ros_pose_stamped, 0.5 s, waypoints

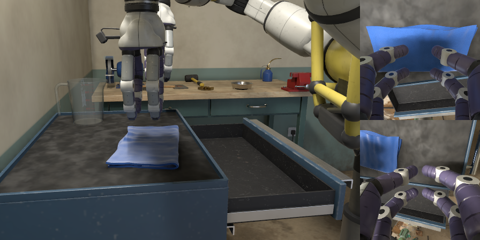R 664 -166 1121, -4 28 -96, 32 -91 -28, 8, tips 29 -16 234, 29 17 235, -29 17 234, -29 -17 234. L 628 133 1065, -1 1 -100, 14 -99 -1, 50, tips 29 37 234, 29 -38 234, -29 -38 234, -29 38 235. Camera 404 945 1242, 16 -96 -24, -99 -16 0
right_pose: {position: {x: 0.6644, y: -0.1662, z: 1.1212}, orientation: {x: -0.976, y: -0.163, z: -0.003, w: 0.142}}
right_gripper: {position: 0.0077}
right_thumb: {thumb_x: 0.0291, thumb_y: -0.0163, thumb_z: 0.2345}
right_index: {index_x: 0.0295, index_y: 0.0170, index_z: 0.2346}
right_middle: {middle_x: -0.0295, middle_y: 0.0169, middle_z: 0.2344}
right_ring: {ring_x: -0.0295, ring_y: -0.0166, ring_z: 0.2342}
left_pose: {position: {x: 0.6285, y: 0.1330, z: 1.0651}, orientation: {x: -0.998, y: -0.068, z: 0.007, w: 0.004}}
left_gripper: {position: 0.0498}
left_thumb: {thumb_x: 0.0292, thumb_y: 0.0375, thumb_z: 0.2344}
left_index: {index_x: 0.0295, index_y: -0.0379, index_z: 0.2344}
left_middle: {middle_x: -0.0295, middle_y: -0.0377, middle_z: 0.2342}
left_ring: {ring_x: -0.0295, ring_y: 0.0376, ring_z: 0.2347}

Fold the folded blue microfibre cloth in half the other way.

right_pose: {position: {x: 0.6643, y: -0.1661, z: 1.1212}, orientation: {x: -0.976, y: -0.163, z: -0.003, w: 0.143}}
right_gripper: {position: 0.0083}
right_index: {index_x: 0.0295, index_y: 0.0170, index_z: 0.2342}
right_middle: {middle_x: -0.0295, middle_y: 0.0171, middle_z: 0.2342}
right_ring: {ring_x: -0.0295, ring_y: -0.0167, ring_z: 0.2342}
left_pose: {position: {x: 0.6354, y: 0.1254, z: 0.9920}, orientation: {x: -0.997, y: -0.073, z: 0.001, w: -0.001}}
left_gripper: {position: 0.0499}
left_index: {index_x: 0.0295, index_y: -0.0380, index_z: 0.2343}
left_middle: {middle_x: -0.0295, middle_y: -0.0382, middle_z: 0.2341}
left_ring: {ring_x: -0.0295, ring_y: 0.0378, ring_z: 0.2347}
